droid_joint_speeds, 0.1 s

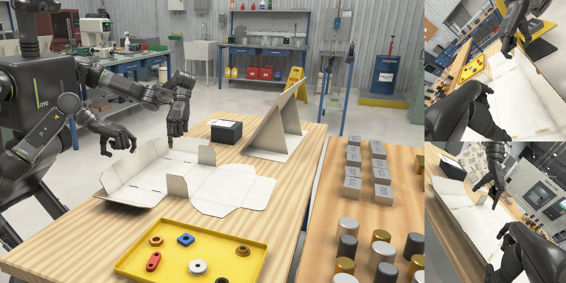R joints 43 30 -39 129 31 -90 33, 449 -88 99, 19 7 -98, 89 40 20, 39, tips 15 10 114, 15 84 116, 6 43 75, -10 40 67, -21 39 60. L joints 68 21 -42 75 77 -86 -37, 562 76 111, 1 0 -100, -23 97 -1, 68, tips 15 10 124, 15 -102 125, 6 -44 74, -10 -41 66, -22 -40 59. Torso joints 283. Base. Camera 1115 -910 538, -36 86 -36, 92 38 1

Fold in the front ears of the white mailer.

[-0.29, 0.24, 0.16, 0.37, -0.46, -0.14, 0.43, 0.59, 0.000, 0.000, 0.000, 0.000, 0.000, 0.000, 0.000, 0.000, 0.000, 0.000, 0.000, 0.000, 0.000, 0.000, 0.000, -0.27, 0.30, 0.12, 0.73, -0.29, 0.24, 0.84, 0.29, 0.000, 0.000, 0.000, 0.000, 0.000, 0.000, 0.000, 0.000, 0.000, 0.000, 0.000, 0.000, 0.000, 0.000, 0.000, 0.000, 0.000, 0.000, 0.00]
